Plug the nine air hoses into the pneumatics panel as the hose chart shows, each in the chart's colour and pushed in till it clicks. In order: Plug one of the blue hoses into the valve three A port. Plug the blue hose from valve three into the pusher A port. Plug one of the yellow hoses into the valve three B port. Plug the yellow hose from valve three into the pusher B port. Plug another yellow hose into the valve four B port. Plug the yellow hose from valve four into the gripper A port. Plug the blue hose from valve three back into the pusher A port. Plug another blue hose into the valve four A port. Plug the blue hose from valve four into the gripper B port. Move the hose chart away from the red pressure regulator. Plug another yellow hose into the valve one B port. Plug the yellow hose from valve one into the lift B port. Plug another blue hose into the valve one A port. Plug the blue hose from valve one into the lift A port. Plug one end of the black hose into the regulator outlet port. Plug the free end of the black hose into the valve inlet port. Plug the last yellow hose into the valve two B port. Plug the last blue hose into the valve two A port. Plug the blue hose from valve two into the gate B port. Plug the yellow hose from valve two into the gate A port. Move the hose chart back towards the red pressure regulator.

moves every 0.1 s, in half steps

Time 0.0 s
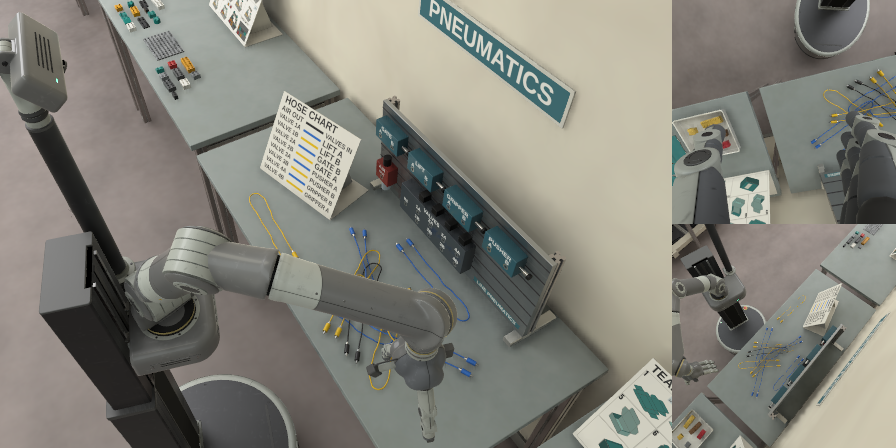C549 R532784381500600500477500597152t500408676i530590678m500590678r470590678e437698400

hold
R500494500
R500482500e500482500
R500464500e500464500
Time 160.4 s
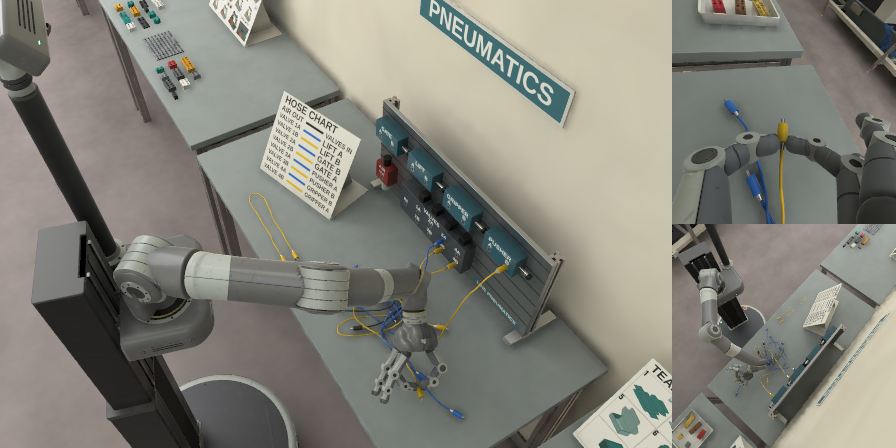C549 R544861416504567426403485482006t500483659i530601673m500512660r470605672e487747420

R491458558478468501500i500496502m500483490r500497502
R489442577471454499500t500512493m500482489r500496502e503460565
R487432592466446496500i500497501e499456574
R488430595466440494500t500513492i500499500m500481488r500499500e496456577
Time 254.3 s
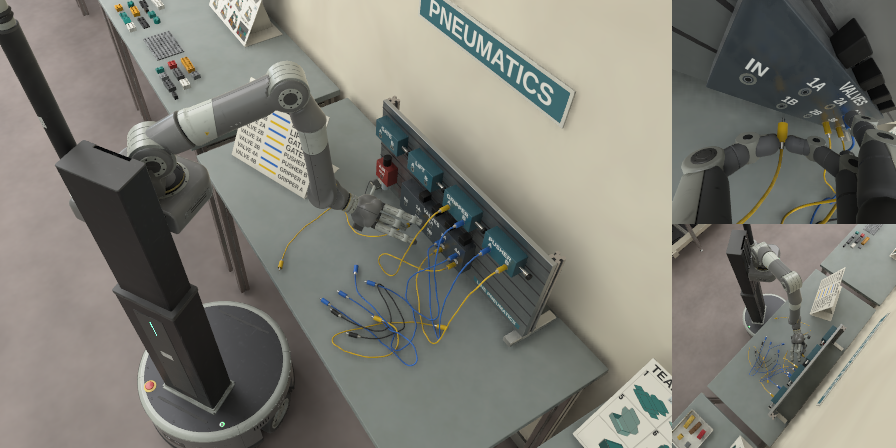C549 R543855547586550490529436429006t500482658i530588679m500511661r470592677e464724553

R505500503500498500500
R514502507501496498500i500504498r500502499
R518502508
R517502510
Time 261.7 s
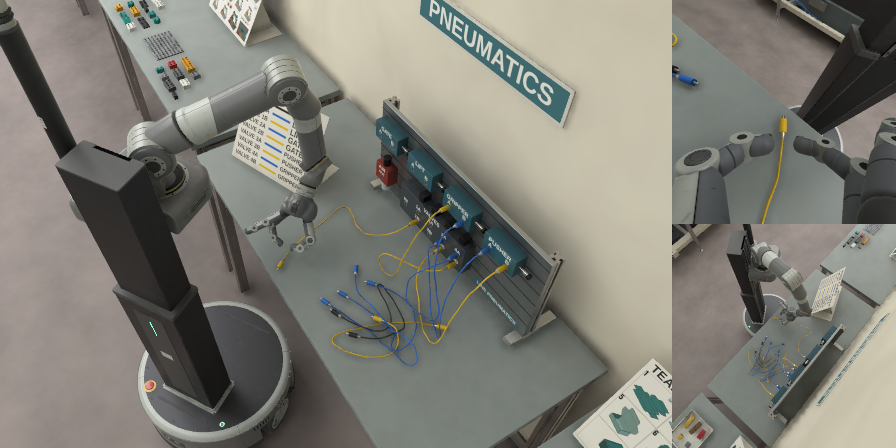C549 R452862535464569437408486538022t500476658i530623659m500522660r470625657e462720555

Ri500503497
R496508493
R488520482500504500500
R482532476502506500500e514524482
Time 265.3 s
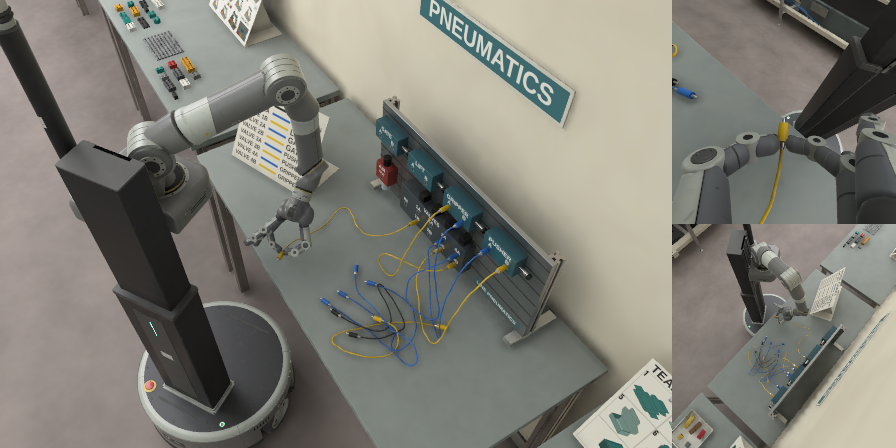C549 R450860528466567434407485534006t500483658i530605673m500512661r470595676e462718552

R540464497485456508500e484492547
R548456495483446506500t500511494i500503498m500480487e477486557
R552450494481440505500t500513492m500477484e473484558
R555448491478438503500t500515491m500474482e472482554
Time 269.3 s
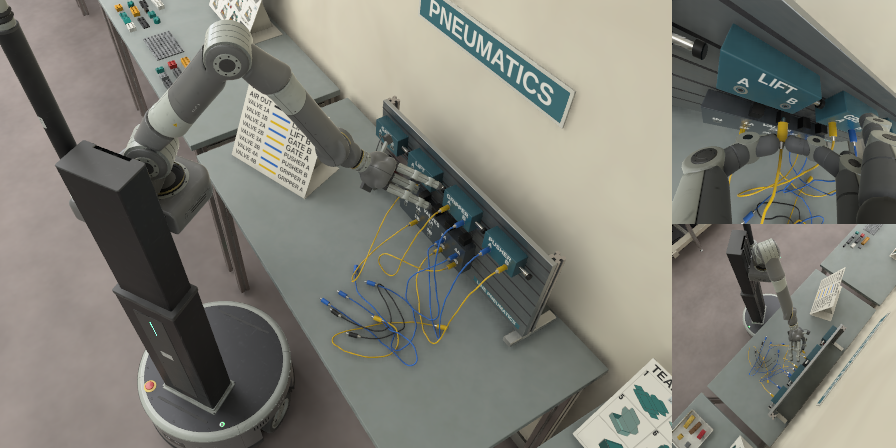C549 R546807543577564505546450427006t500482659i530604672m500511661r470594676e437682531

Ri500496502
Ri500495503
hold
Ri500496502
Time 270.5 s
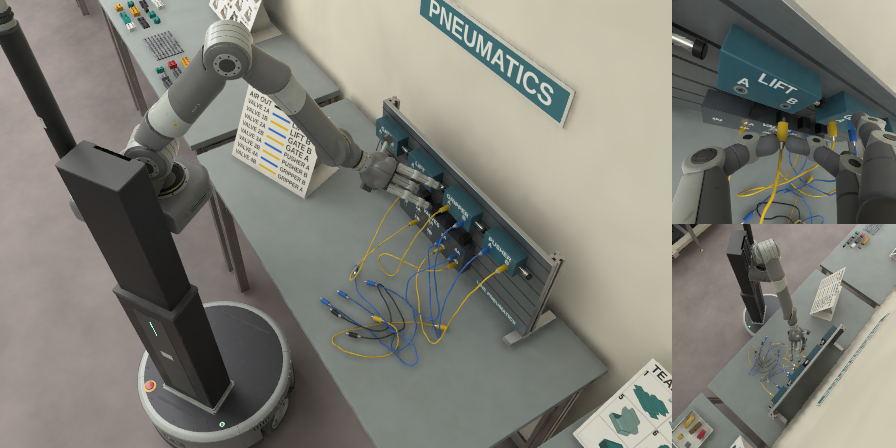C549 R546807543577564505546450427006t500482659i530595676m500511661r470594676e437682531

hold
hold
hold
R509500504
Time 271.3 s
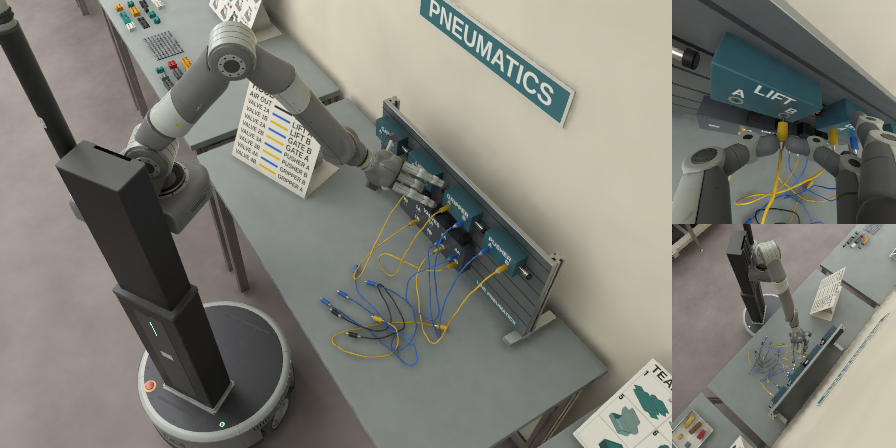C549 R550807545577564505546450427006t500482659i530594677m500511661r470594676e439683532

R510500506501500498500
R507500503506494490500t500512491m500482489
R504502501510490481500t500514490m500479487
R504502499515486476500t500516489m500476484
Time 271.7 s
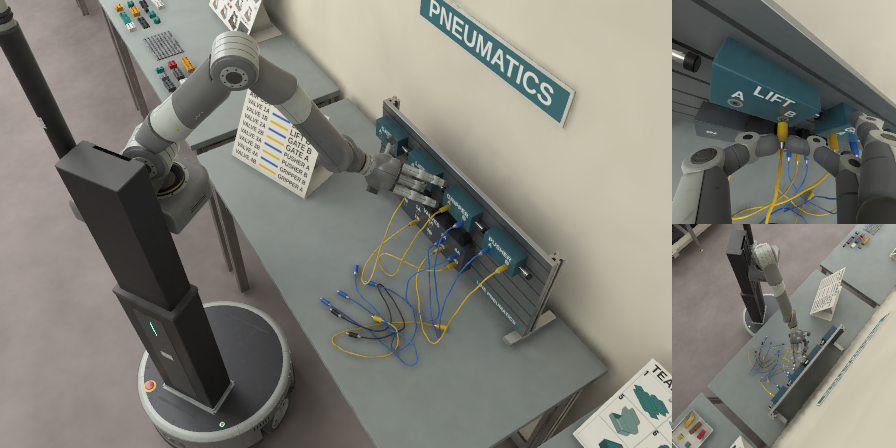C549 R551808545582556511545449426006t500482658i530594677m500512661r470594676e441686526

R502500501517484475500t500518487m500473481
R502498501516484474500t500520486m500470478
R502500501516484474500t500522484m500468475
R503502503516484474500
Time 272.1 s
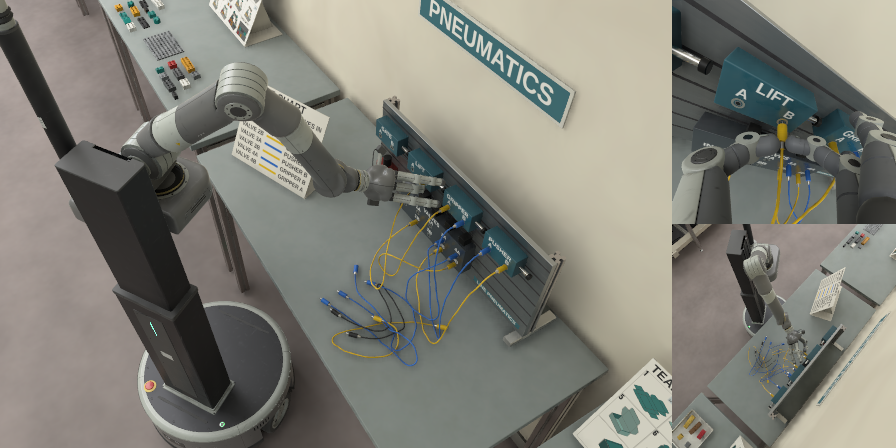C549 R551807545589538526544450425006t500483658i530594677m500512661r470594676e445694509

R505500505516484474500
R508498506512488481500
R509498510507492488500
R511498512
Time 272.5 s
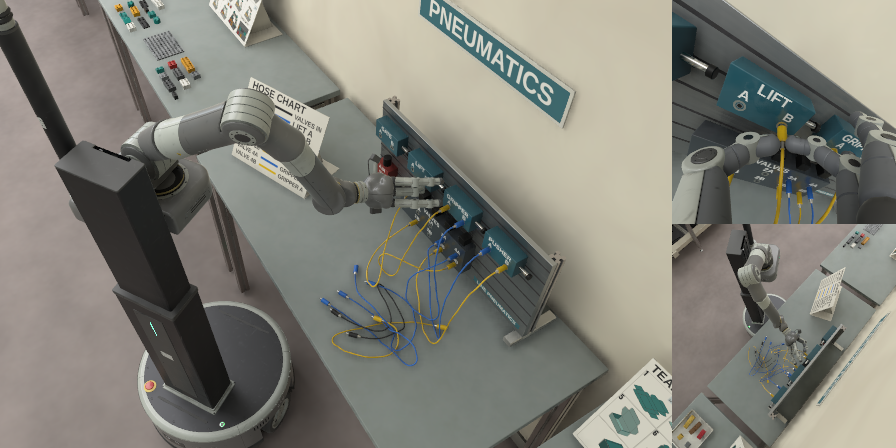C549 R551807546590525535543450425006t500483658i530594677m500512661r470594676e448702499

R516498515
R518500514
R518500516t500520487m500467474
hold
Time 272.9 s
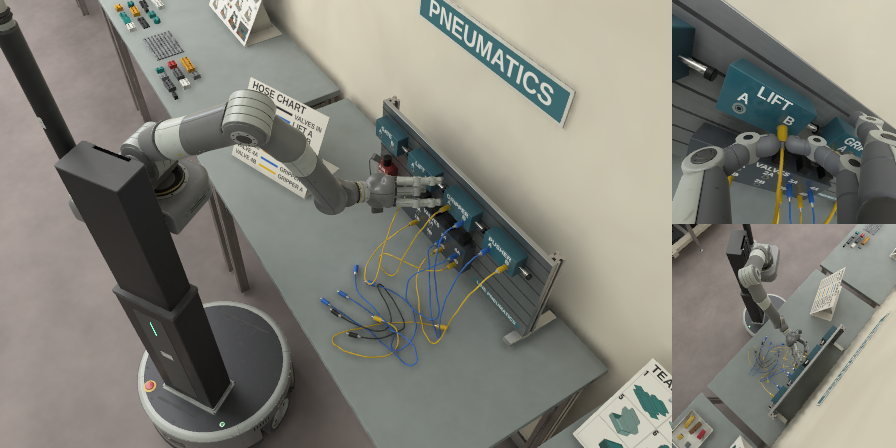C549 R552807546590525535543450425006t500483658i530594677m500512661r470594676e449703499

R513498509
hold
hold
hold
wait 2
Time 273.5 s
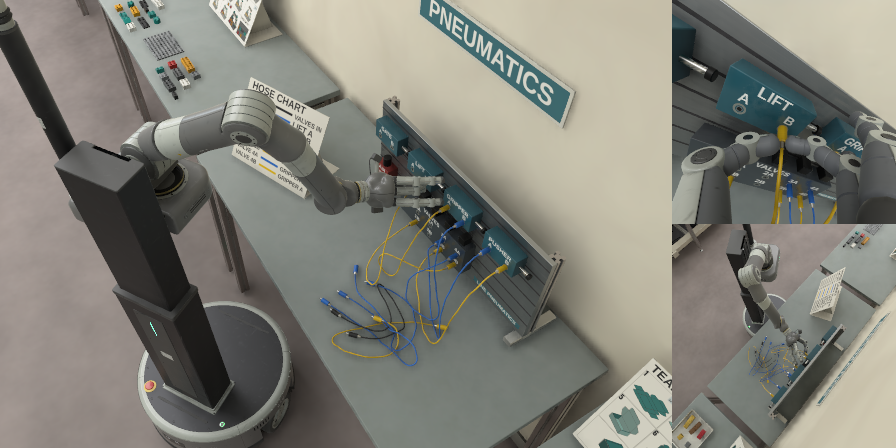C549 R552807546590525535543450425006t500483658i530594677m500512661r470594676e449703499

hold
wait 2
R510500508t500517489m500472480
R508500506t500507496m500488494
R503500503t500499500m500500501
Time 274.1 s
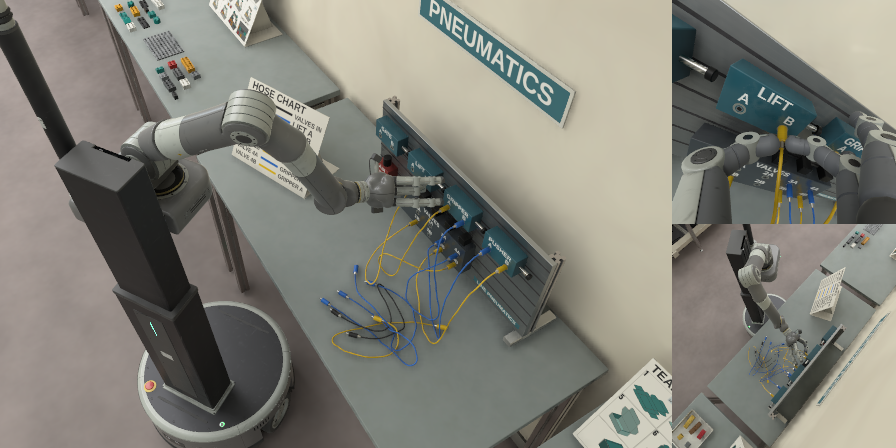C549 R552807546590525535543450425006t500482658i530594677m500512661r470594676e449703499

R496498501t500498500m500502500
R481490496t500497500m500504500
R463480492t500495500m500505500
R444472480499502502500t500490500i500514493m500512500r500513493
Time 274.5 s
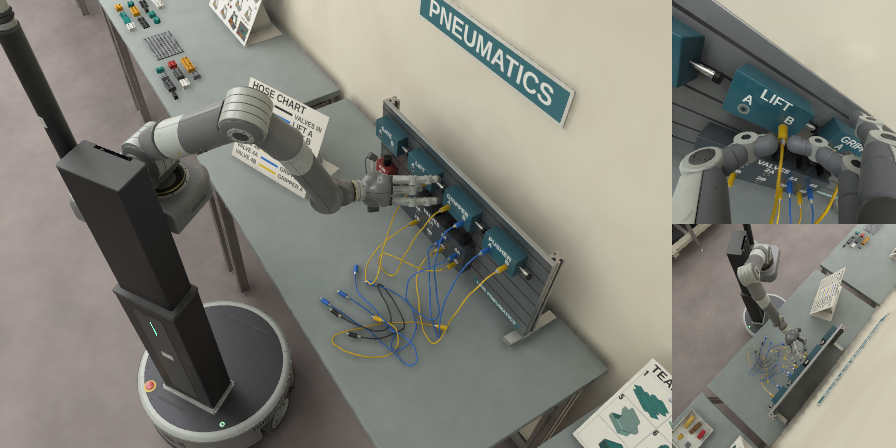C549 R548805546590525536543450425011t500480658i530594677m500514661r470594676e446700498

R430474472496504507500t500489500i500520489m500514499r500517491
R415488461494504516500t500492500i500523485m500511499r500522488
R406508452491498523500t500496500i500516489r500518488e441438512
R418540456494484526500i500512491r500513490e469464518
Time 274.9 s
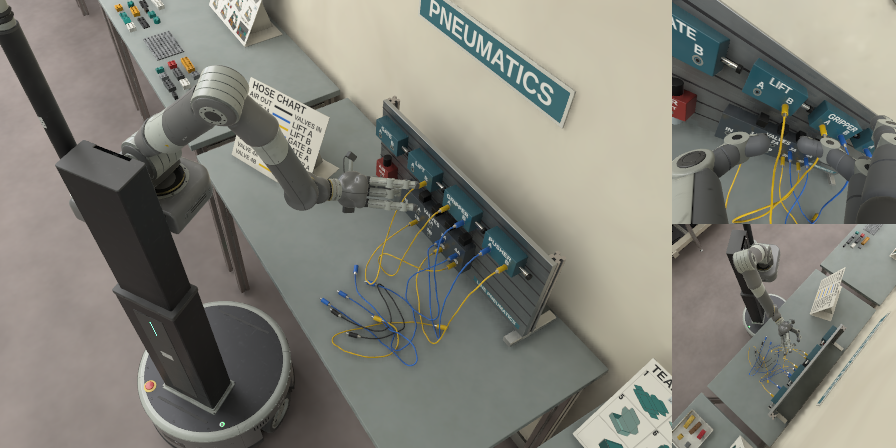C549 R530802537588536533547451427033t500470658i530617663m500527660r470616664e434687500

R434568464498472527500i500507494r500508493e504496518
R442584464496466528500e527516518
R441588461494464528500i500501499e540526519
R438582449490462525500i500505496e537532501
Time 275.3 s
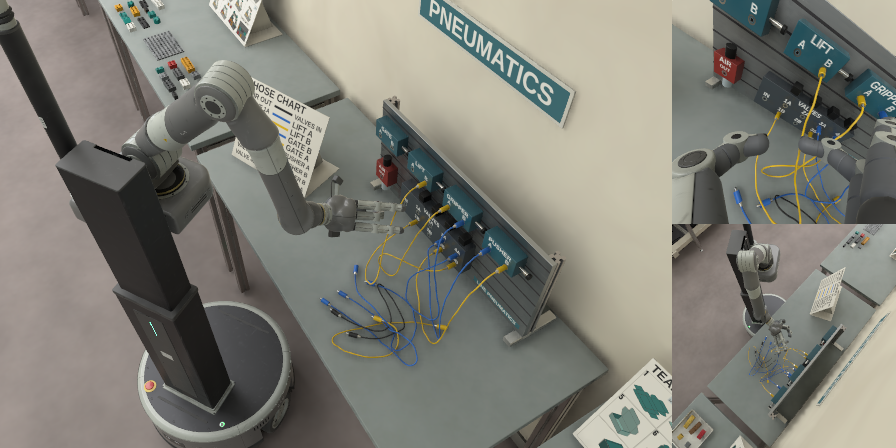C549 R515819530569552550571461442035t500470658i530620661m500528660r470624658e438689503

R437576435485460522500i500505496e529536483
R441566417483460516500e522540472
R446554404484458510500e521542466
R451546407488452509500e525550465
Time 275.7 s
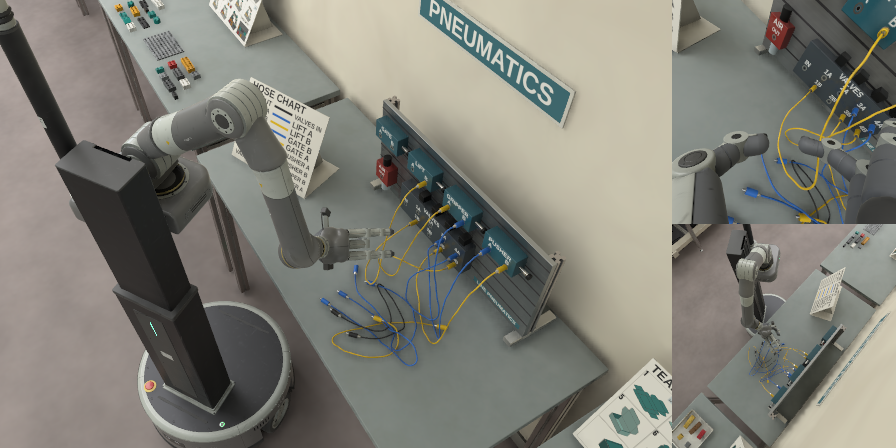C549 R502834513546565561589465471035t500470658i530624658m500528660r470624657e443697497

R454544418494446510500e531562466
R459544432496442511500i500502498
R463542441497440513500
R466540451497438513500
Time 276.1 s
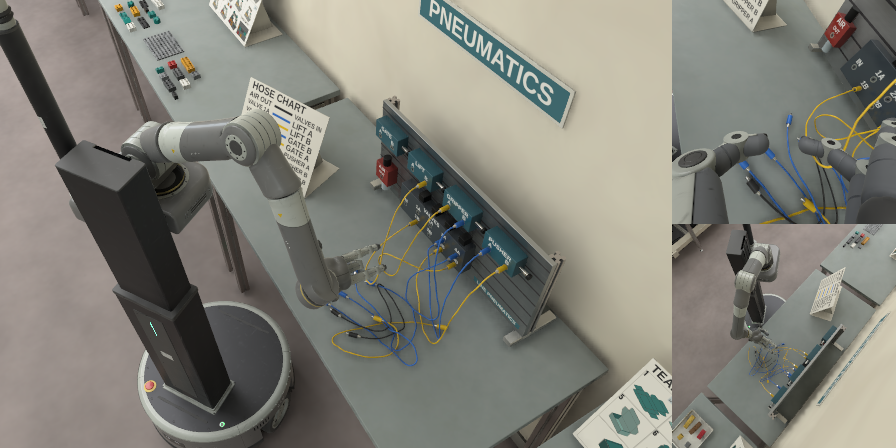C549 R492843498512569572595471512035t500470658i530623659m500528660r470624657e450712491

R465538457497438515500t500501500i500502498m500499500
R468538460497440515500t500505500i500502498m500495500
R471538464495438515500
R481546472495444514500m500495500
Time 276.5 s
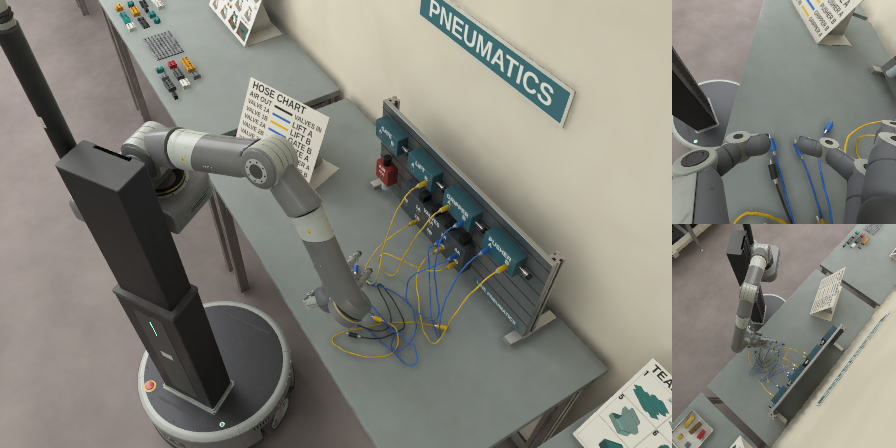C549 R484851489472569567581481555028t500473658i530622659m500525660r470624657e458729491

R499554488494454510500t500501499i500502498m500496498
R510550500495470505500t500508496i500499501m500486493r500495504
R516536508497486503500t500501499i500502498m500496499r500500501
R514520509t500507497i500499500m500488495r500496504
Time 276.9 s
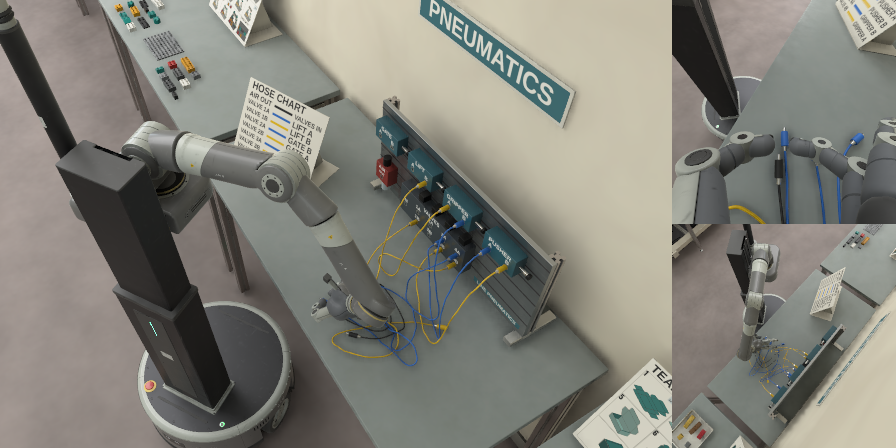C549 R485861487453569556567486573014t500478656i530621660m500515656r470622659e463744495

R508508506t500498502i500504496m500507504r500503498
R502502501r500502498
Ri500508493
Ri500505496
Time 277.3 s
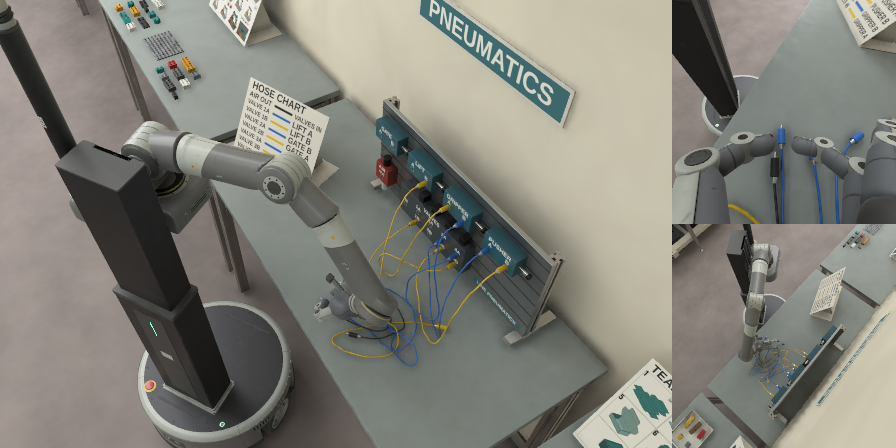C549 R486862488453569556567486573020t500477658i530621660m500520659r470622659e464745495

Ri500505496r500504497
Ri500501499r500503497
Rr500504497
Ri500501499r500501499
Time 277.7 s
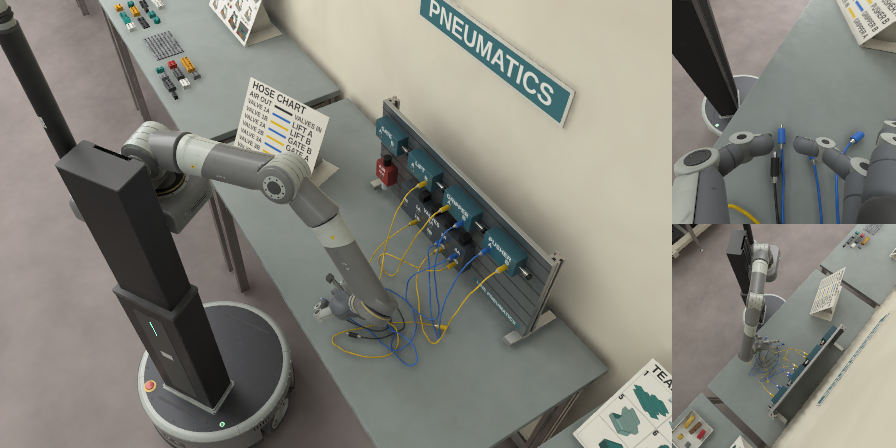C549 R486862488453569556567486573022t500476658i530623658m500521660r470624657e464745495

hold
hold
Rr500502498
hold
hold
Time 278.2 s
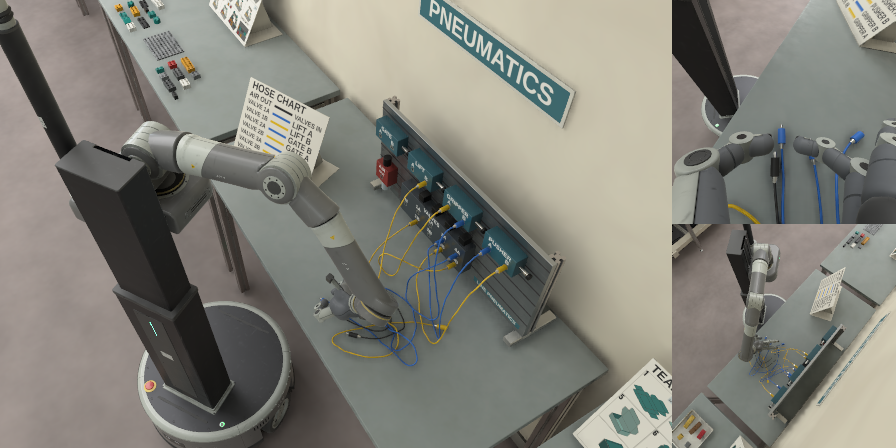C549 R486862488453569556567486573022t500476658i530623658m500521660r470622659e464745495

R492510510e501502498
R484522520500498500500e503502505
R480534527e504506509
R480542527500498500500e507516513
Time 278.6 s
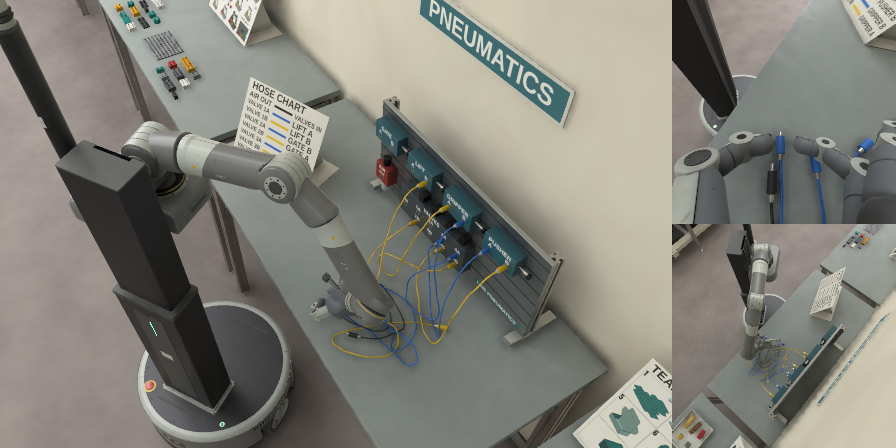C549 R482868493453569555566486574022t500476658i530623658m500521660r470622659e464746496

R487540515
R499532502
R510518491500500498500
R517504486
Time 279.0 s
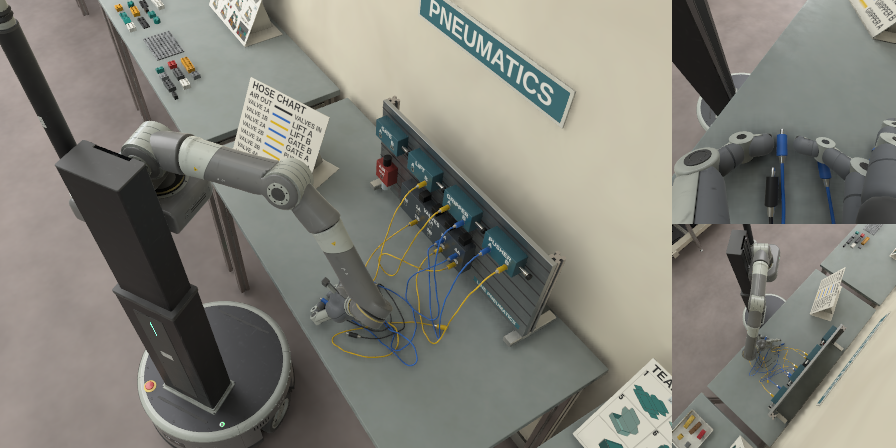C549 R483873493453569555566486574022t500476658i530623658m500521660r470623659e465752497

R517500486r500503497
R512502489
R508500492500500500500
hold
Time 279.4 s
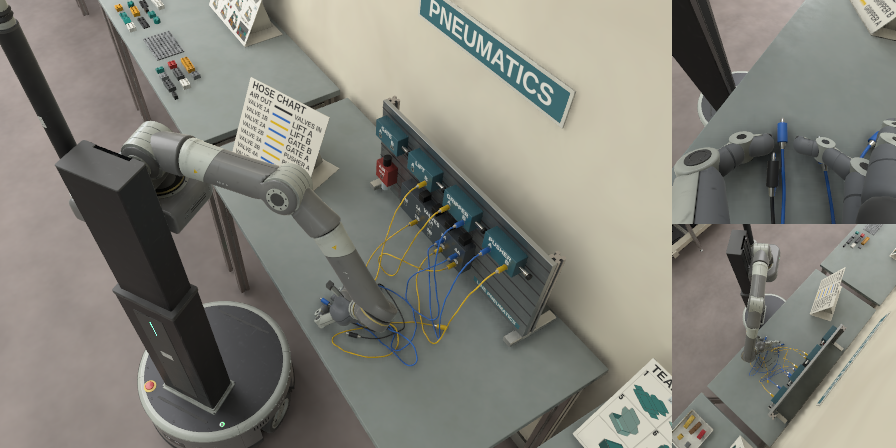C549 R485873490453569555566486574022t500476658i530623658m500521660r470623659e464755495

hold
R500500500
hold
hold
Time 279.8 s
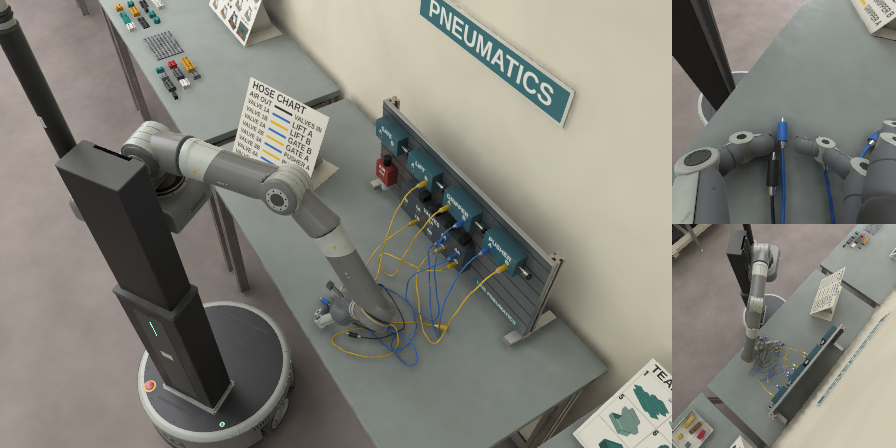C549 R485873490453569555566486574022t500476658i530623658m500521660r470623659e464755495

hold
hold
R497504503
R495508503t500504500i500501499m500496500r500502498
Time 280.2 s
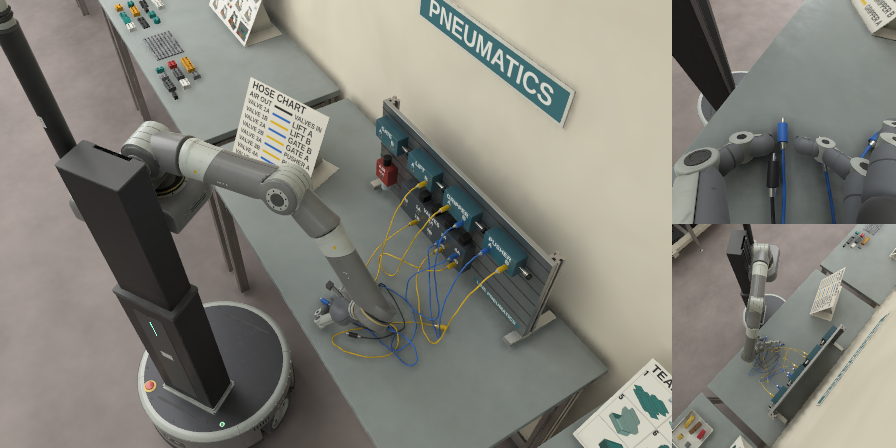C549 R485874490453569555566486574022t500476657i530623658m500521660r470623659e464755495

Rt500505500m500495500
Rt500504501
Rt500503501i500502498m500495500
Rt500502501m500495500
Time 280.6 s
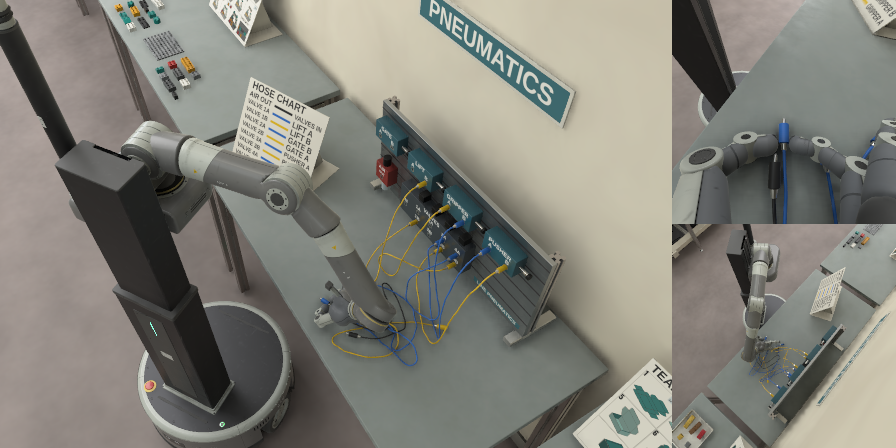C549 R485874490453569555566486574012t500481657i530622659m500516660r470622659e464755495

Rt500503501m500495500
Rt500503501m500495500
Rt500503500m500495500
Rt500502499i500502498m500495497r500502498
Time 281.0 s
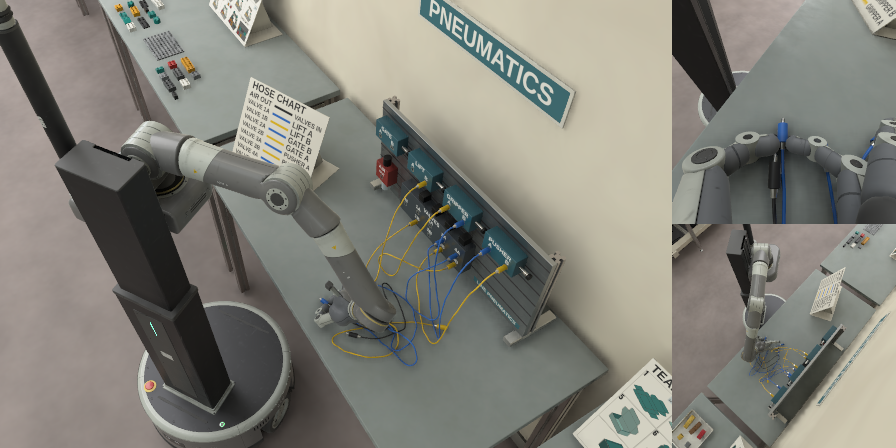C549 R485874490453569555566486574007t500482658i530622659m500512661r470622660e464755495

Rt500503498i500500499m500493496r500500499
Rt500504498i500499501m500492496r500499500
R499494502t500505498i500499501m500492496r500499501
R496484501m500491496
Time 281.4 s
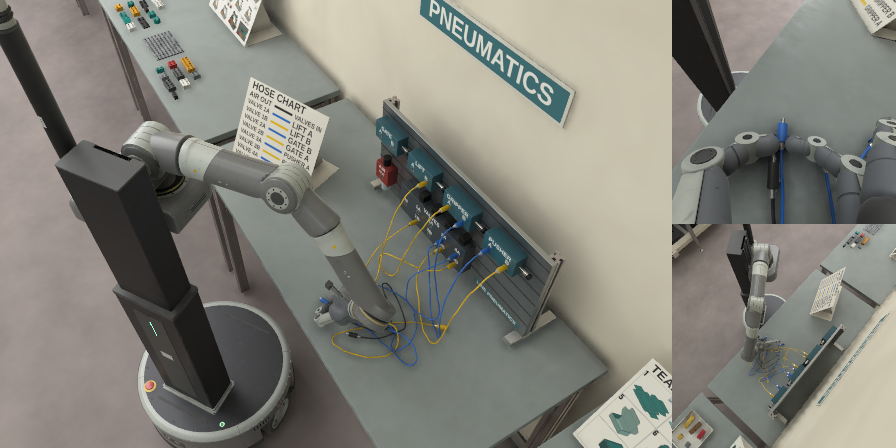C549 R485873491453569555566486574006t500482658i530620662m500512660r470618663e464754495

R486466493t500506497i500499500m500490495r500501499
R476454485t500507497i500499501r500499500
R474458484i500498502m500489494r500498502
R481470488t500508496i500493505m500488493r500494504e492468492
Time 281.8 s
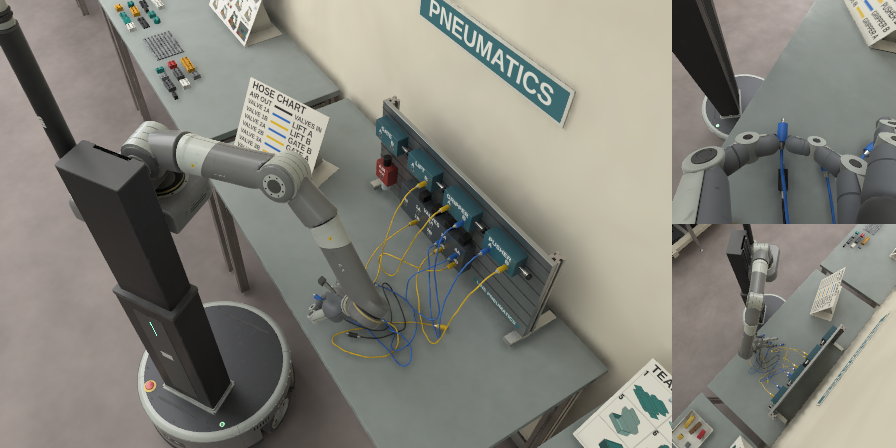C549 R480865488453569555566486574006t500482658i530618663m500512660r470618663e464745496

R490484494i500495504m500487493r500492506
Rt500509495i500495504m500486492
Ri500494504r500492505
Ri500496503m500485491r500494504
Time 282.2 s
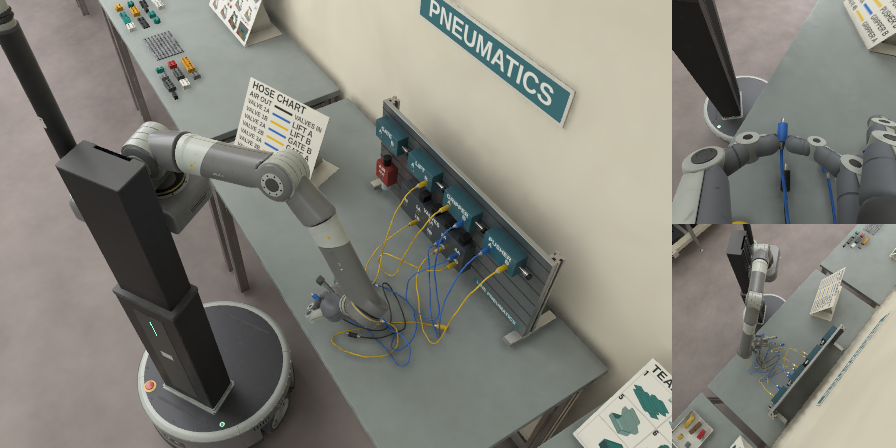C549 R479863488453569555566486574006t500482658i530611668m500512661r470608669e463743495

R500498502t500510494r500494504
R500484502500504502500i500497502m500484490r500494504
R501466506500508502500t500511494i500499501m500483490
R505438511502516500500
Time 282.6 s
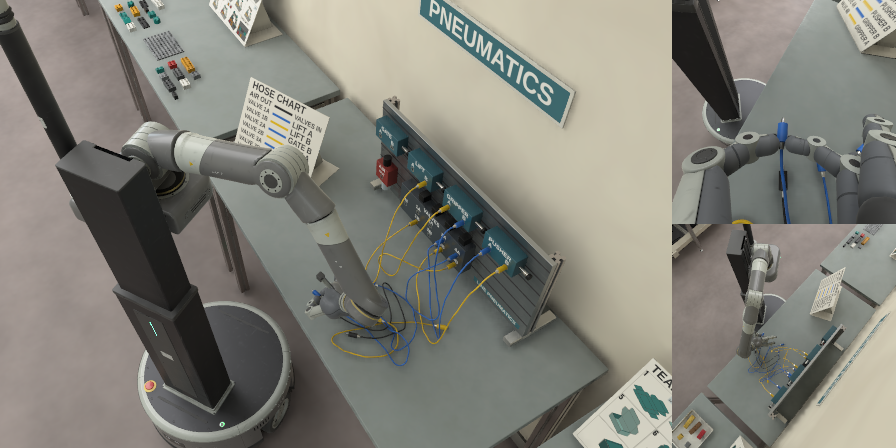C549 R480858489455568557569486571006t500482658i530608670m500512661r470602674e463740495

R508410515504524501500i500499500
R508390517506530501500t500512493m500481488e466408487
R509378519507532503500t500513492i500498501m500480487e456400488
R509374519509534502500i500496502r500501499
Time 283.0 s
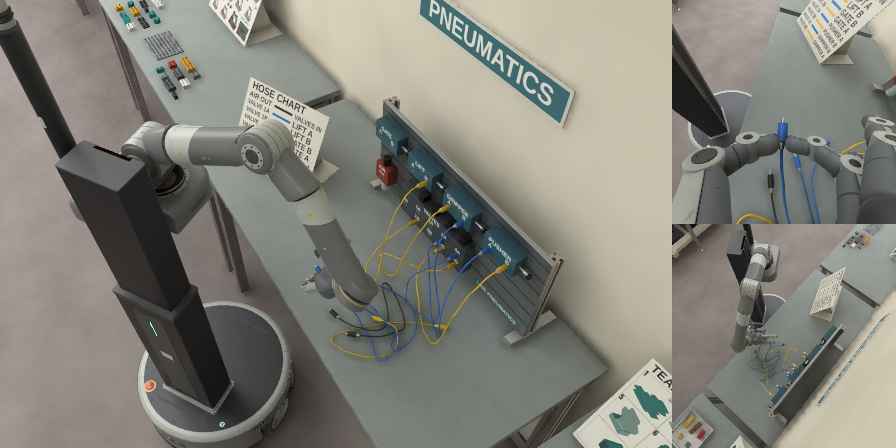C549 R482833493469566568583484553006t500482659i530607671m500512661r470601674e456719494

R507374519509536502500m500479486r500502498
R506374515511540502500t500514491i500498501
R503374514511544504500i500498501m500478485r500501499
R501374512513548503500t500515491i500499500m500477485e419410499
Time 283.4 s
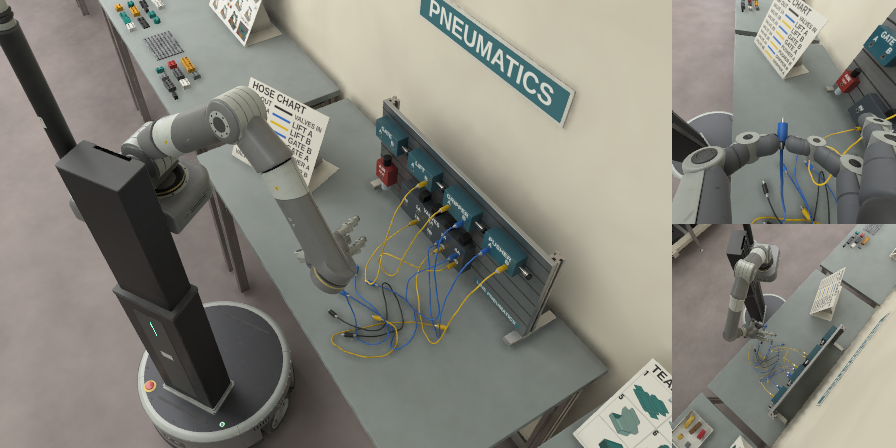C549 R484805497492562578596483523006t500482659i530603672m500512661r470603672e443698495

R502374510515552503500t500515490m500476484
R500376508516556500500t500516490m500476483
R497378507516558500500
R495382505518558500500t500517489m500475482e410426544
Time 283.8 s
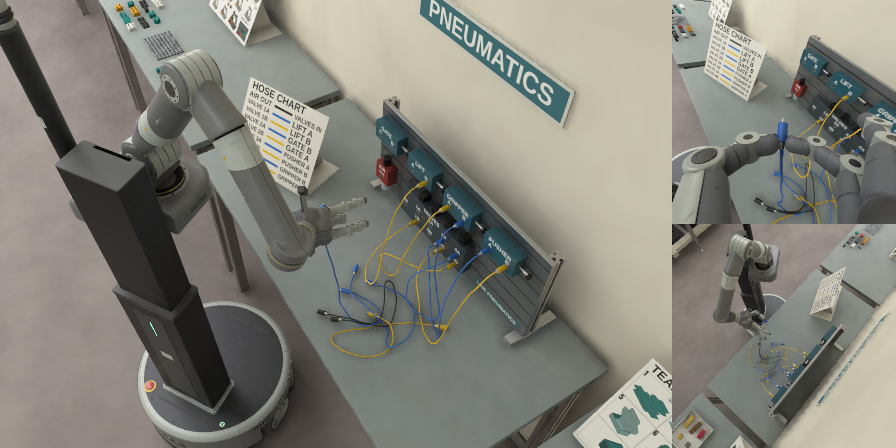C549 R485778498527553580596483479006t500482659i530602672m500511661r470603672e422678500

R495386505519558495500e408434555
R497384505519556493500i500499501m500473481r500498501
R495380505519552491500t500518488i500498501m500473480
R495376505520548489500
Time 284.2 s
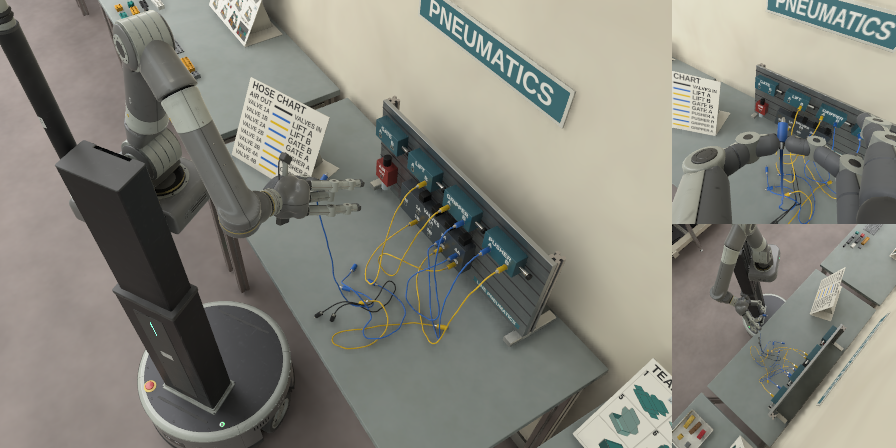C549 R485751499561540568578484439006t500482659i530601673m500511661r470602673e399664514

R497378505521542485500t500519487i500498501m500472479r500498501
R499378504520534481500
R501376504520526479500i500498501m500471478r500498501
R501376504520518479500t500520486m500470477r500498501
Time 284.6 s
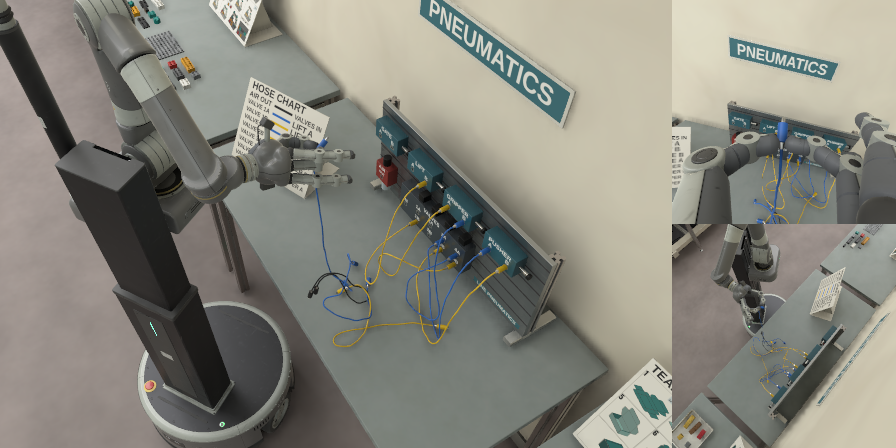C549 R485723500581521554558485420006t500482659i530600674m500511661r470600674e377659528

R501378504519512475500
R501378504518508473500t500521485i500498501m500469476r500497501
R503380503516504474500
R502400501513502478500t500522485i500497501m500468475r500497501e463504499
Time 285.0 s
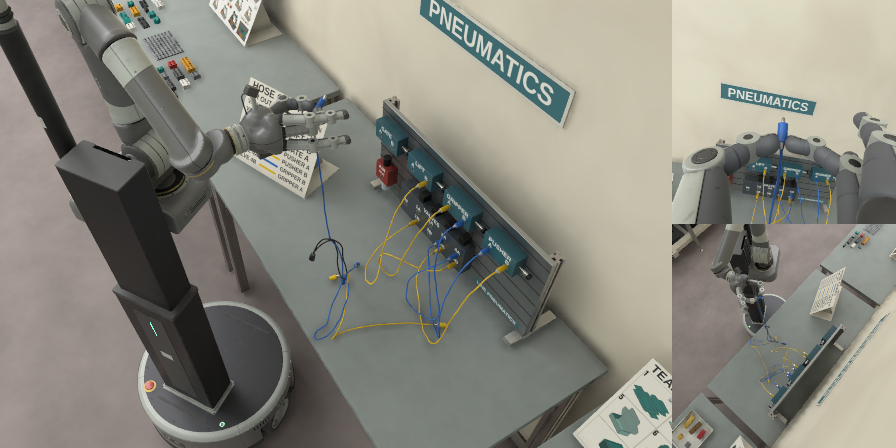C549 R485696501586499551550486415006t500483659i530598675m500511661r470597675e366660534

R502420501512502481500e457504485
R500432502510502483500e463504484
R500450500507502488500t500522484i500499501m500467474r500499501e475504491
R500468502506502490500e485504495
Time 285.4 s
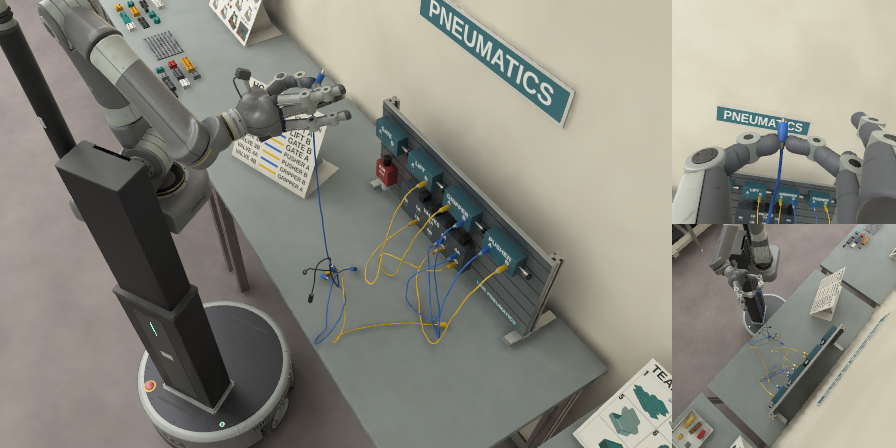C549 R485683501586487549548486413005t500483659i530596676m500512661r470596676e358661532

R502484501
hold
hold
hold
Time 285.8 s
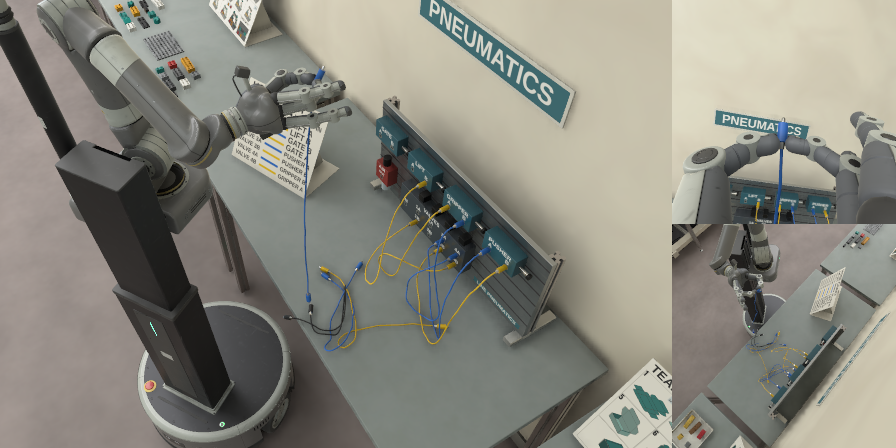C549 R486681501586485549547486413005t500483659i530595676m500512661r470595676e358661531

hold
hold
hold
hold
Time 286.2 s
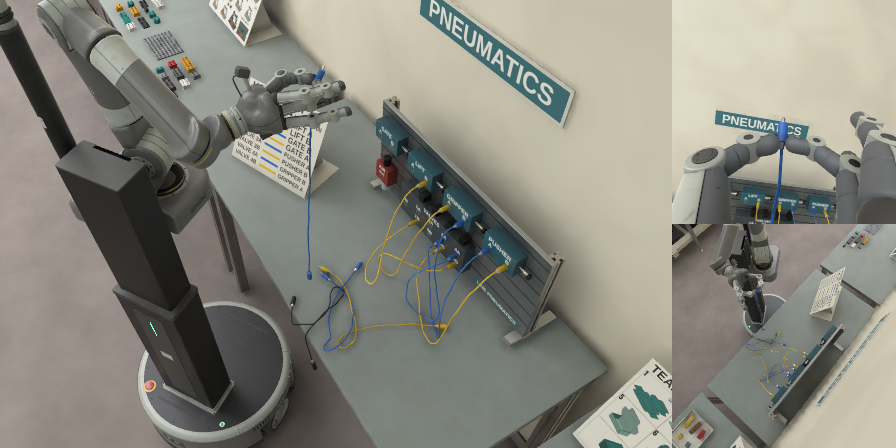C549 R486682501586485549547487413005t500483659i530595676m500512661r470595676e358661531

hold
hold
hold
hold
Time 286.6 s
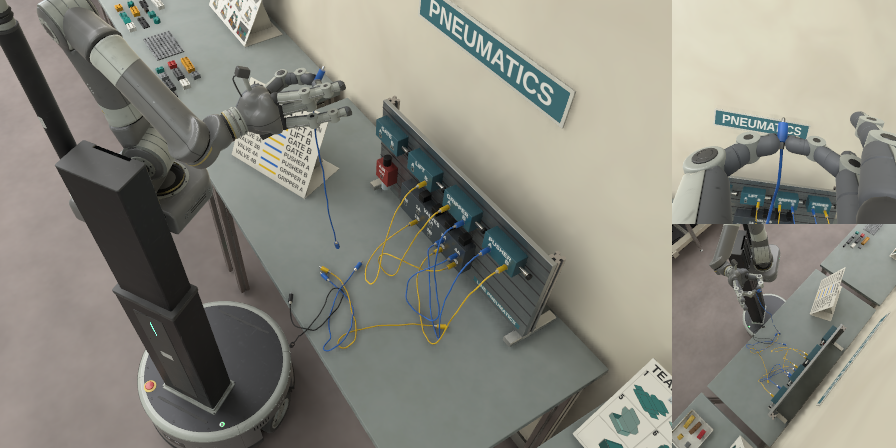C549 R486682501586485549547487413005t500483659i530595676m500512661r470595676e358661531

hold
hold
hold
hold
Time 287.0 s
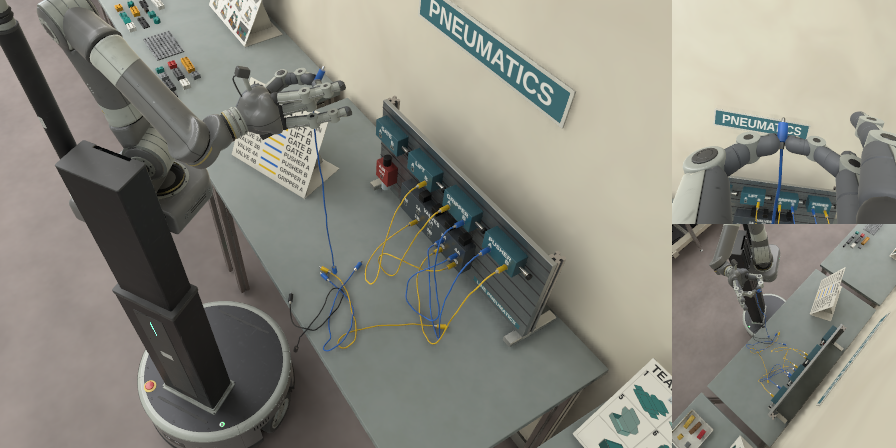C549 R486682501586485549547487413005t500483659i530595676m500512661r470595676e358661531

hold
hold
hold
hold
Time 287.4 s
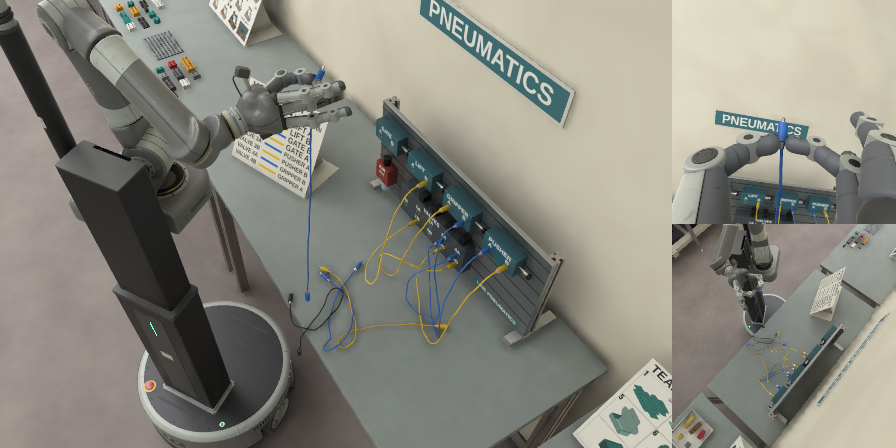C549 R486682501586485549547487413005t500483659i530595676m500512661r470595676e358661531

hold
hold
hold
hold
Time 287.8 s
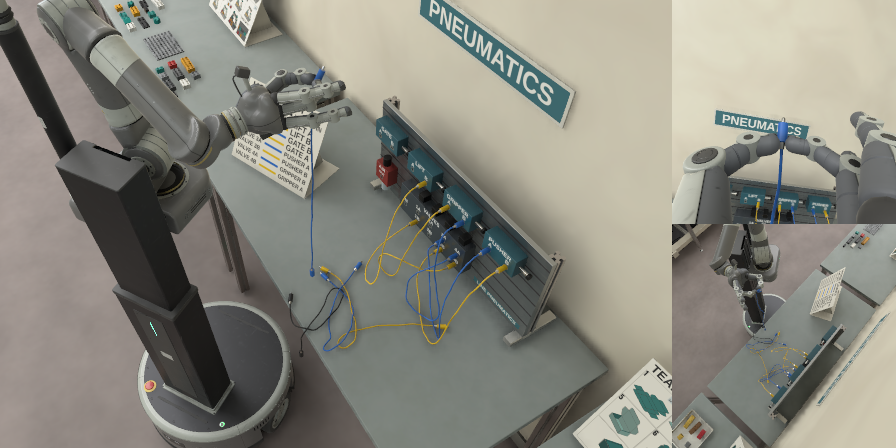C549 R486682501586485549547487413005t500483659i530595676m500512661r470595676e358661531

hold
hold
hold
hold
